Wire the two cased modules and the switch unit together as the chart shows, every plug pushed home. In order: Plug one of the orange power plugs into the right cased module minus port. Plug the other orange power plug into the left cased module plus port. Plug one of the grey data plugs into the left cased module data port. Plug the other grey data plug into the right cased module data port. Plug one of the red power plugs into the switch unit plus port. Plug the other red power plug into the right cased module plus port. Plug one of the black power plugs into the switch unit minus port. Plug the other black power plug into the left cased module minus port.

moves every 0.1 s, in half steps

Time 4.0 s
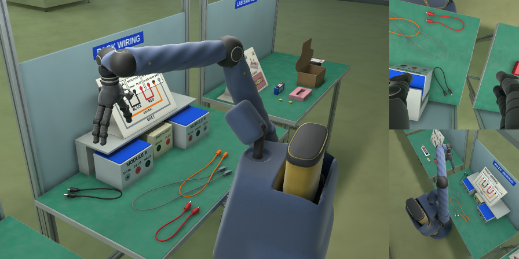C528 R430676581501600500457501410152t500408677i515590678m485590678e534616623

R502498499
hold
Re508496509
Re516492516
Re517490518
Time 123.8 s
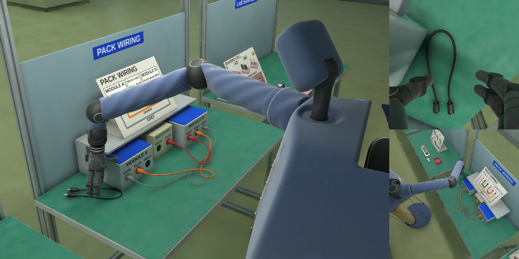C528 R396763613491600500495500400079t500448676i515550678m485551678e507641629

R398502567502500504500e417522421
R417500555e424526425
R438494540
R468494518503500502500
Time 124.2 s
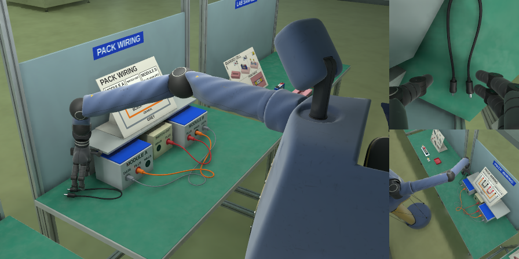C528 R378764625491600500495500400079t500448676i515550678m485551678e492645614

R488494504
hold
hold
hold
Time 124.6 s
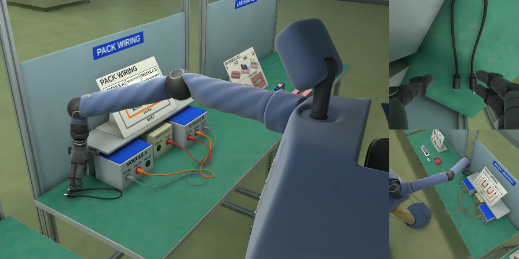C528 R377763626490600501495501400079t500448676i515550678m485551678e491645613

hold
R502498497
R502500497
R501500498
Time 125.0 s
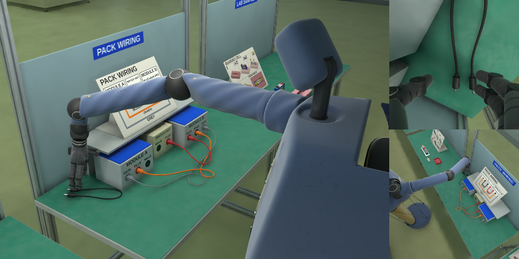C528 R377764626490599501495501400079t500448676i515550678m485551678e491645613

hold
hold
hold
R487502513509496501500
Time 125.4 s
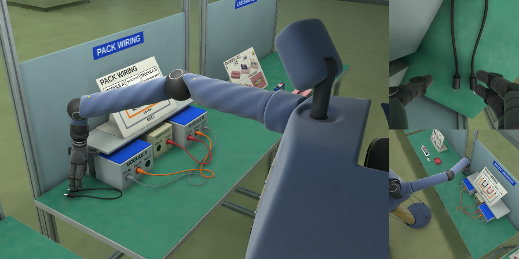C528 R376764627490599502495501400079t500448676i515550678m485551678e491646613

R472510530516492501500
R472522527516492501500
R482530517512494503500
R495528497
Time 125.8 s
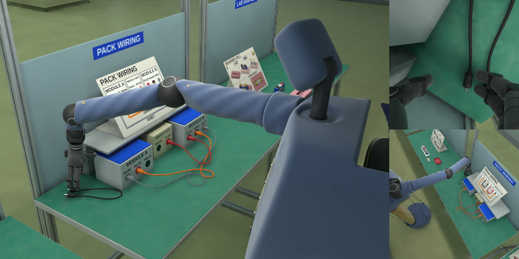C528 R371770633489599510501510401079t500448676i515550678m485551678e485649605

R501518475
R502504454
R501496449
R501494463
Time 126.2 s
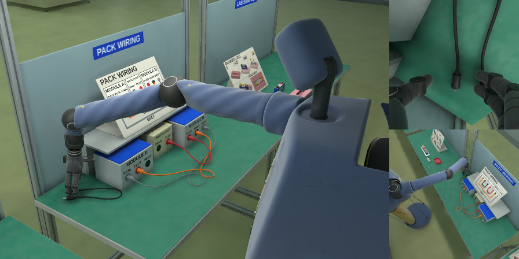C528 R371771624488599511501511401079t500448676i515550678m485550678e485650606

hold
hold
hold
hold
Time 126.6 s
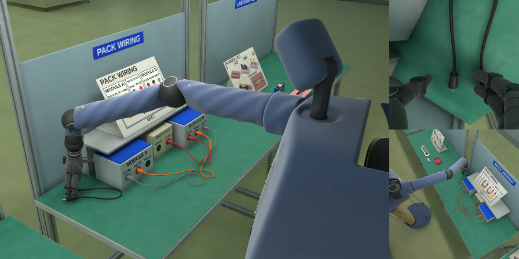C528 R371771624488599511501511401079t500448676i515550678m485550678e485650606

hold
hold
R504496498
hold
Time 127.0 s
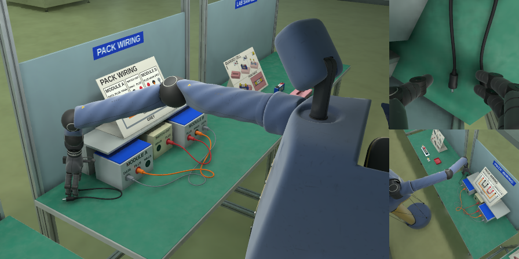C528 R371771624488599511501511401079t500448676i515550678m485550678e486650606

hold
R502496497
Rt500504499i500496499m500496499
R501498498497494501500t500510491i500488488m500488488
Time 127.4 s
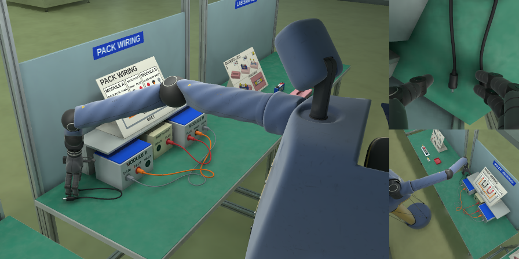C528 R371771624488599511501511401076t500450676i515548677m485548678e486650606

R497502501492490502500t500512487i500488487m500488487
R498504503487488502500t500513484i500488484m500487484
R496504502487486502500t500510489i500490491m500489491
R497512501492490502500t500507494i500491495m500491495
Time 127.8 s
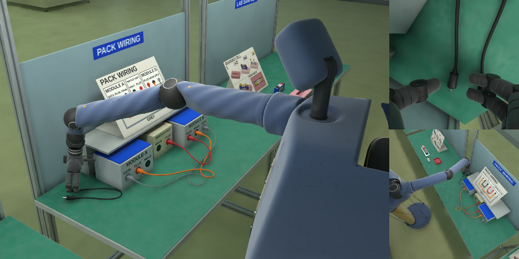C528 R370773625487599502510503401043t500466659i515532660m485531661e486652606

R498522499494494501500i500497499m500498499
R502532497t500502500i500497500m500497499
R504532498500498500500t500503501
R506520499t500497505i500496499m500495499
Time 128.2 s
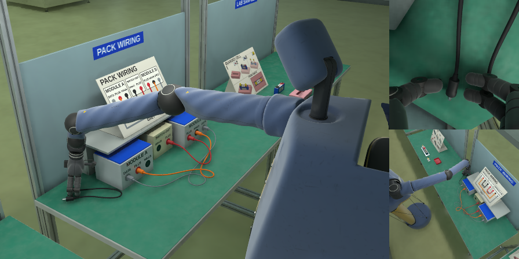C528 R370779625487599499512501401035t500470659i515528660m485527659e484657603

Rt500506497i500492497m500492497
Rt500507495i500491497m500492498
Rt500503498i500502501m500503501
hold
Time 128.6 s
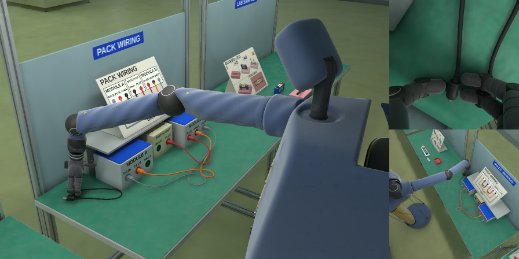C528 R370780625487599500512501401027t500474657i515523659m485523658e484657603

hold
Rt500498501
hold
hold
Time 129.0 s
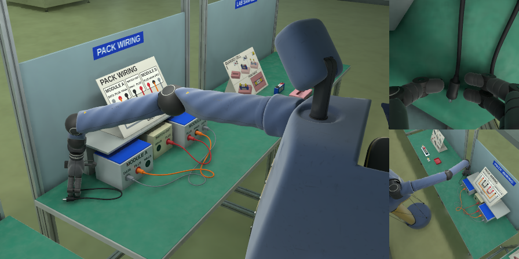C528 R370780625487599500512501401033t500471659i515527660m485527660e484657603

R502500497t500506500i500496500m500496500
hold
Rm500495500
R504500498t500503500i500496501m500496501
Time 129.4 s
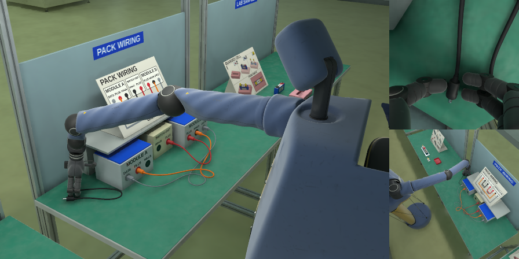C528 R370780625487599500512501401023t500477659i515523659m485523660e484657603

Rt500502500i500496501m500496500
Rt500502500i500496501m500495500
Rt500503500i500496501m500495500
Rt500503500i500496501m500495500
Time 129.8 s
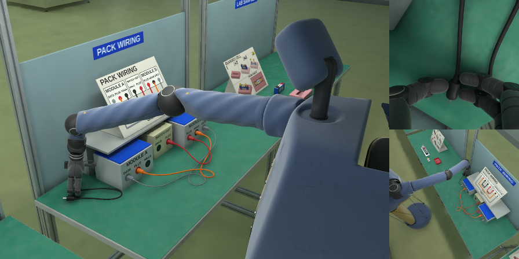C528 R370780625487599500512501401016t500479659i515518659m485518660e484658602

Rt500504500i500496501m500495500
Rt500498500i500496501m500500499
Rt500501499i500500501m500499499
Rt500505496i500498498m500496497
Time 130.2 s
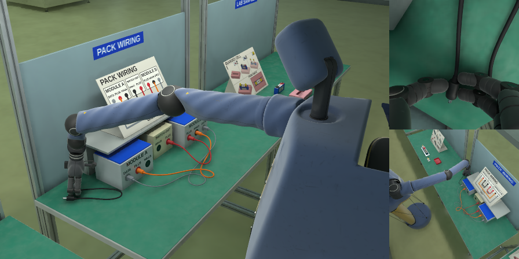C528 R370780625487599500512501401014t500479659i515515659m485517660e484658603

Rt500511494i500496497m500492497
R502500497t500511494i500494497m500491496
Ri500493497
Rm500491496
R502494497t500513493i500490496m500488495
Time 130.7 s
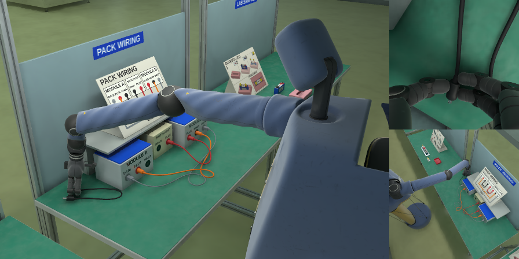C528 R370780625487599500512501401011t500482658i515515658m485516659e484658602

R502488497t500514492m500487494
R502470497i500489495
R505444496t500515492m500487494
R512420491
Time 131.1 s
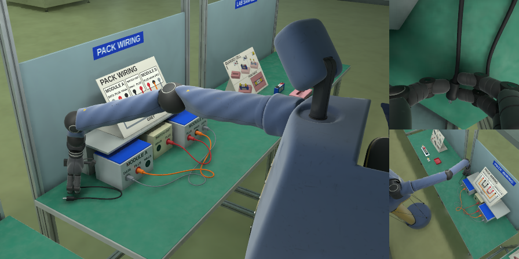C528 R370775625487599500512501401010t500482658i515514659m485515660e485654605

R526404481500502500500e521436539
R547406465499504497500e535432550
R570418447499506494500
R589434435499508494500
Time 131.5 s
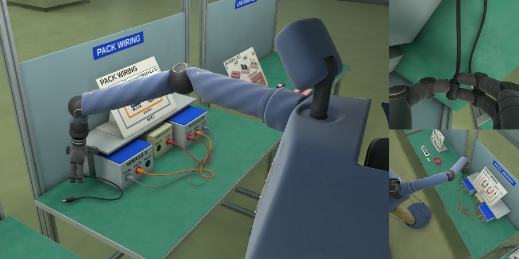C528 R379757618487599501509502400010t500482658i515514659m485516660e495639618

R596434432499508494500
R599434434500508493500e555458548
R600436430498508492500e549462539
R599438427498508492500e543448529
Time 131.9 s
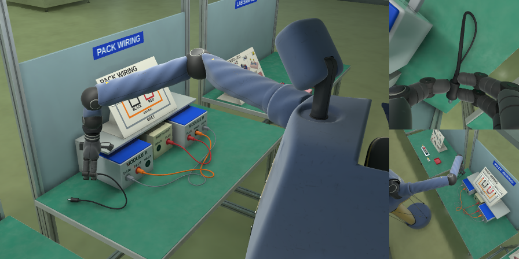C528 R398744605489599502503502400010t500482658i515514659m485516660e510629631

R600442430498510492500e539440521
R599444434498510492500e538448519
R603444439497508489500e539464521
R608448447497508486500e540474522
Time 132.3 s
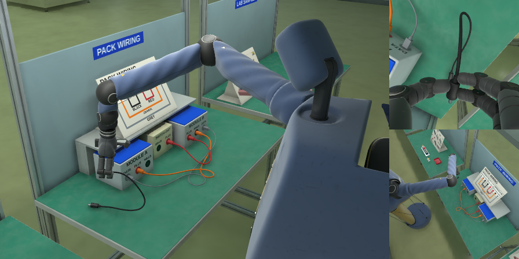C528 R419733592493600503497502400010t500482658i515514659m485516660e520618636

R612450456497510486500e545474523
R617456466497510486500e548478525
R621458478498508485500e553482528
R623462486497508482500e556486527
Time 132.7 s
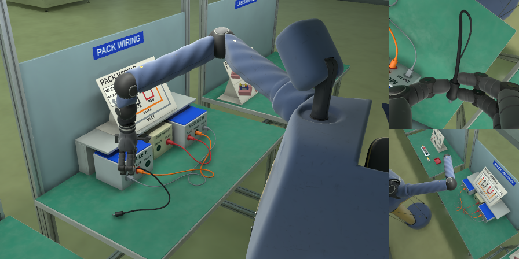C528 R443723585501600502490502400010t500482658i515514659m485516660e531612642

R626470493497510482500e562492529
R630472498497510482500e567494532
R634472500495508481500e573490531
R635476501495508481500e575484527
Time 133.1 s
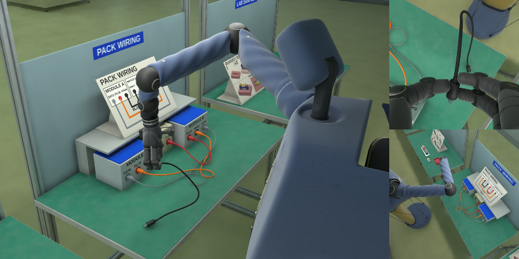C528 R470717585511599499484501401010t500482658i515514659m485516660e546610649

R631480508497510482500e580480523
R621488528498510485500e590480525
R606506560497512489500e607496528
R578520590499512494500e608500526
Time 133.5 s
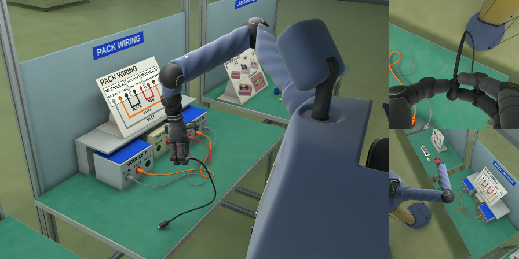C528 R495716591519598497477501403010t500482658i515514659m485516660e566606654

R542538608500510500500e592514522
R508546613504508505500e571530518
R487550612505506508500e555540517
R480550612505506510500e547538515
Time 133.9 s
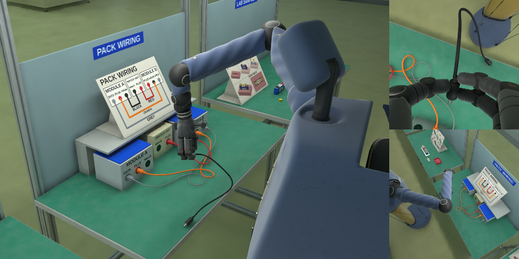C528 R499725615516599496471501404010t500482658i515514659m485516660e582611658

R479548614507506511500e544536513
R478550613508506514500e539538510
R475552609508506514500e530536509
R475556609508506514500e522534506
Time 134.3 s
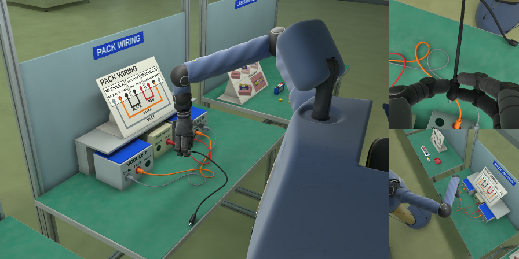C528 R494736638508600498467501406010t500482658i515514659m485516660e589618660

R474558615508506514500e517534506
R475556621508506514500e513534506
R478550620509508515500
R479552614509508512500
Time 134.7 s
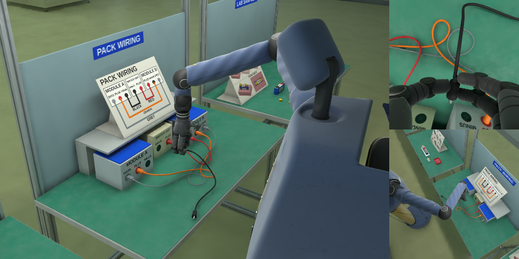C528 R489748663500600502462501407010t500482658i515514659m485516660e592623661

R472554607509506512500
R461556594507504511500
R458560573e452526498
R457558551504502505500e441532497
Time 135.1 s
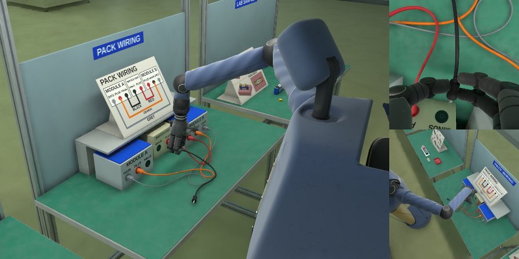C528 R482761683494600504459502409010t500482658i515514659m485516660e586629662

R457552535e450546497
R468538522e463544499
R485518509
R496502500
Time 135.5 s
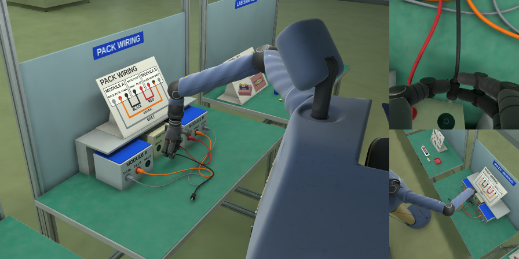C528 R476770689493600505459502409010t500482658i515514659m485516660e579635661

hold
hold
R499496497502500501500
R498496499
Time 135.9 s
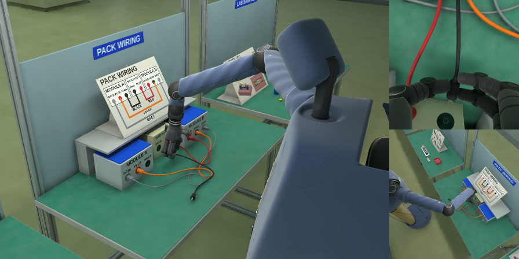C528 R475770688493600506459503409010t500482658i515514659m485516660e579635661

R483494508
R465490518
R458490523500502500500
R460492523
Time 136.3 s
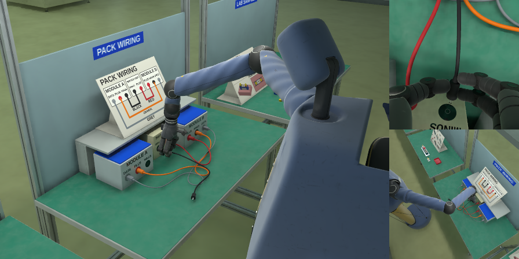C528 R470769692492600506458502409010t500482658i515514659m485516660e573636660

R471494517
R479492511
R491494504
hold
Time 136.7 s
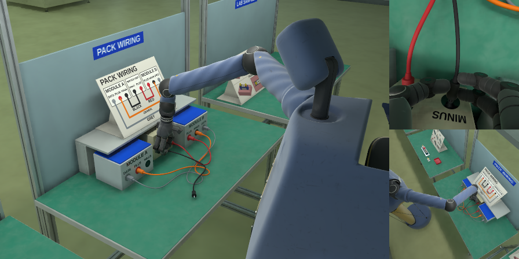C528 R465769695493600506458502409010t500483658i515514659m485516660e568636659

hold
hold
R497494498
R492494502
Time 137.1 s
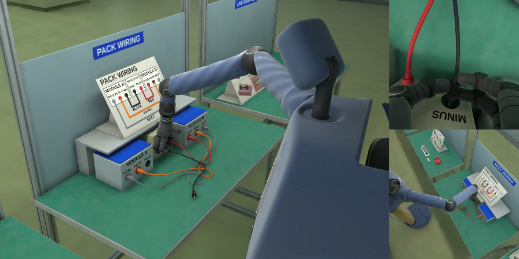C528 R465768695493600506458503409010t500483658i515514659m485516660e567637659

R484496507
R481496507
R483494508
R480494509
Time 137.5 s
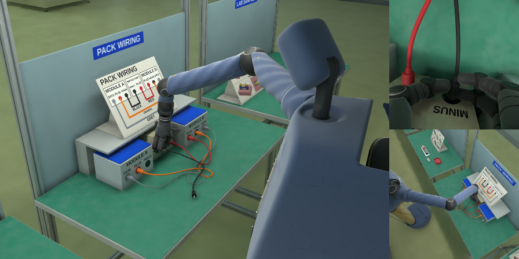C528 R463768697493600506458502409010t500483658i515514659m485516660e565637659

R483496508
R492494502
R498494499
R502494497
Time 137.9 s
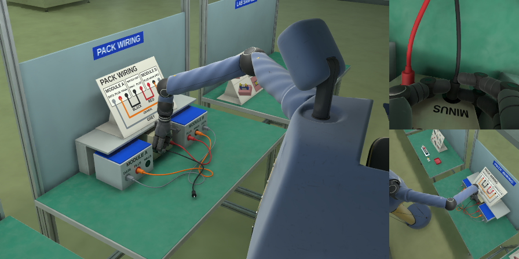C528 R462769697492599506458503409010t500483658i515514659m485516660e564637658

R504494493
hold
hold
R504484493m500486493
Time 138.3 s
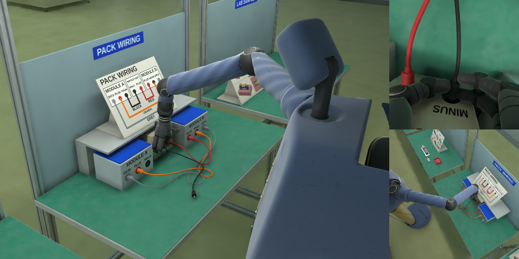C528 R462768697492599506458502409010t500483658i515514659m485515660e565637659

R508470491t500508495i500495497m500493496
R522450483t500497499i500506500m500504499
R536432473500498500500t500490500i500513501m500512499
R548436457500486500500t500487502i500514502
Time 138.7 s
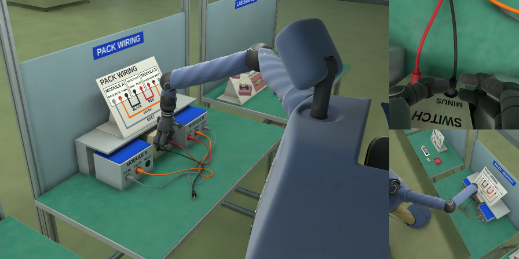C528 R467759693492599507459503409021t500477658i515521659m485521659e572633660

R547460447500472500500t500490501m500510501
R540482438498454499500t500496500
R534490434497442498500e536488503
R536488430497434498500e534484502
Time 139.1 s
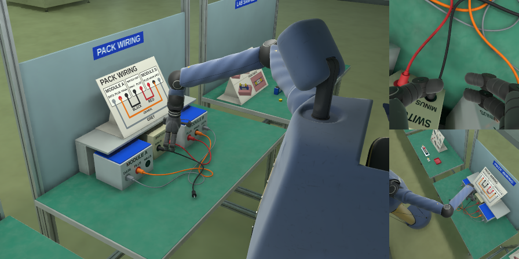C528 R475755680490599503492502400034t500471659i515527660m485527660e584630661

R538482427498430499500
R542482425498430499500
R541486422498430499500
R539492421497428498500e531512503
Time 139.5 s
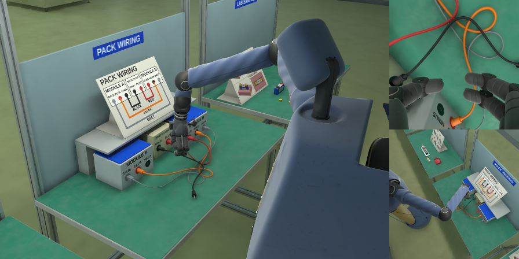C528 R484752665490600498542503409034t500471659i515527660m485527660e593628662

R538498423497428498500e527518502
R537506424496430500500e521514501
R534512425494430501500e518506502
R533522424494430501500e506506501
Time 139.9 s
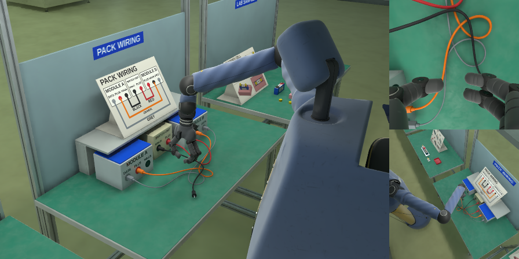C528 R491754650492599492581501442034t500471659i515527660m485527660e598630662

R533528424494430501500e497508501
R534534425494430501500
R534532425492430502500e501528503
R535532428492430502500e490530501
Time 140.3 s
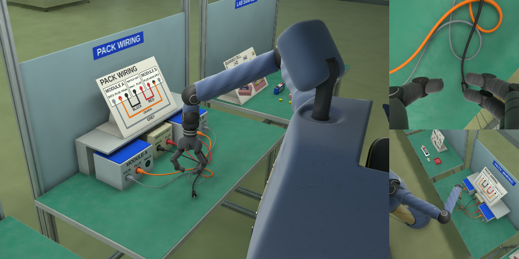C528 R498761634497599485599501489034t500471659i515527660m485527660e598632662

R532530433493432500500
R525524440494442499500
R520520452494456499500
R512508472496476500500
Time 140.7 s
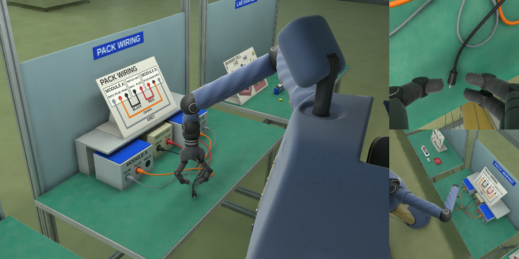C528 R503767624504598481596501526034t500471659i515527660m485527660e593635663

hold
R501496498500500500500
R501496498
R500502496
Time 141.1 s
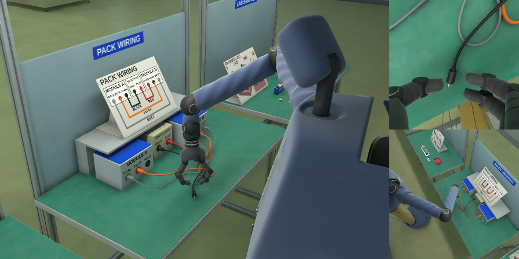C528 R504767624505598481596501528034t500471659i515527660m485527660e593635663

R500528488500504500500
R499554483500506500500
R499560486
R498544492502502501500
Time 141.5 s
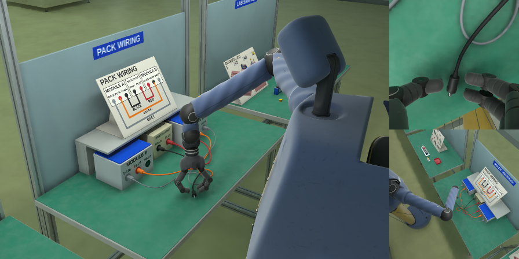C528 R503778621505598481597500525034t500471659i515527660m485527660e589639662

R498522496
hold
hold
hold
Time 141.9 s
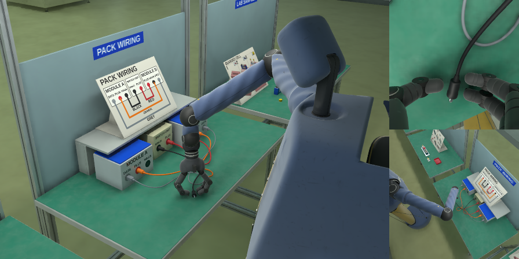C528 R503779621504598481597501525034t500471659i515527660m485527660e589641662

hold
Ri500501501
hold
R499496497
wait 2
R501498498
hold
Rt500506500i500495500m500495500
R501500498
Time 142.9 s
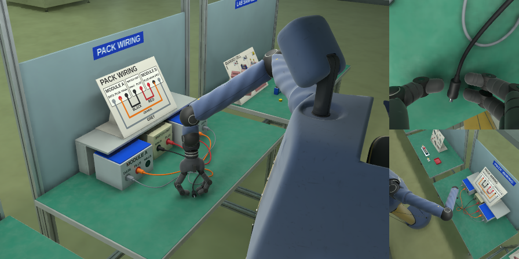C528 R503779621504598481597501525030t500473659i515526660m485526660e589641662

R500500500i500495500m500495500
Rt500503500i500495500m500495500
Rt500502500i500495500m500495500
Rt500502500m500495500
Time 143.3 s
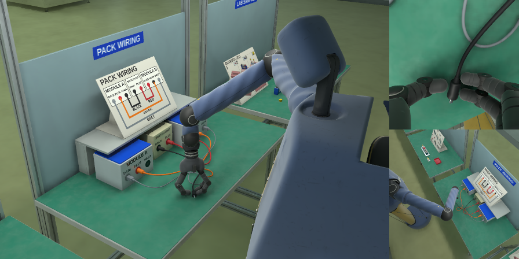C528 R503780622504598481597501525019t500478659i515519659m485519660e588641662

Rt500503500i500496501m500495500
Rt500504500i500496501m500495500
Rt500504500i500496501m500495500
Rt500499499i500496500m500500499
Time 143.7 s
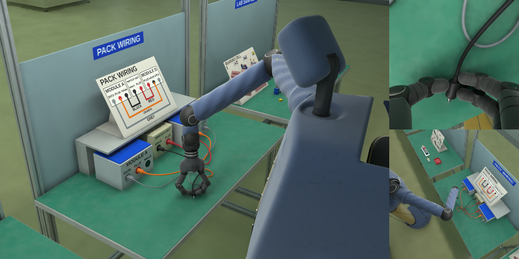C528 R503779622504598481597501525013t500480660i515516660m485516661e588641662

Rt500502498i500499500m500498499
Rt500507496i500495498m500494497
Rt500512494i500493496m500491496
Rt500512494i500492496m500490496
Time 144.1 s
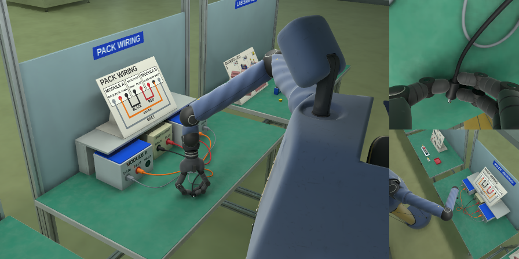C528 R503780622504598481597501525011t500481658i515514659m485515660e588641662

hold
hold
R502490497t500513493i500490496m500489495
R502478497t500515492i500489495m500487494
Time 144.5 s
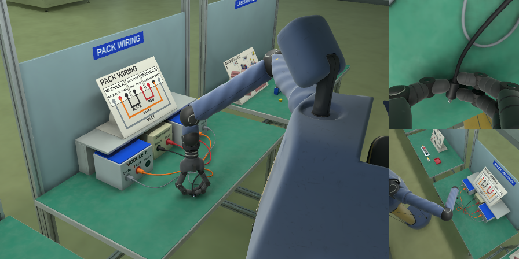C528 R503779622504598481597501525010t500482658i515514659m485515660e589641662

R502454497t500515491i500488494m500487493
R500432496500504500500t500516491m500486493
R493418503500516500500i500488494
R486416515503532499500e526468500
